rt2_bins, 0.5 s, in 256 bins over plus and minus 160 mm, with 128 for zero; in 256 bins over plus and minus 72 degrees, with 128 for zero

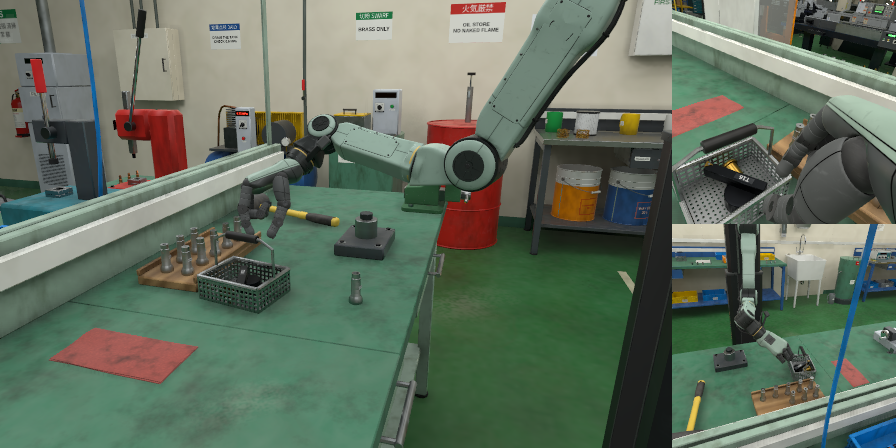R 671 34 929, -9 48 -87, 92 38 12, 11, tips 19 35 148, 21 78 150, 8 52 89, -13 49 80. Camera 256 888 1235, 27 -91 -30, -96 -28 0

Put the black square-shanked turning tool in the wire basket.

0 100 127 162 100 102 125 182 128 115 128 126 140 128 128 128 128 128 128 128
